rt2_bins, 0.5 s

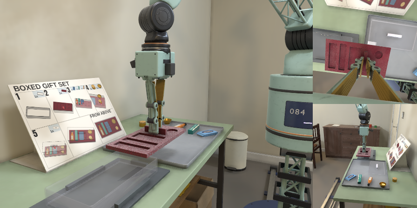R 677 -429 126, -1 -2 -100, -100 -1 1, 11. Base. Camera 1323 -53 328, -85 -49 -17, -50 87 -1

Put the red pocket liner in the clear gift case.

0 221 116 128 124 125 128 254 128 128 128
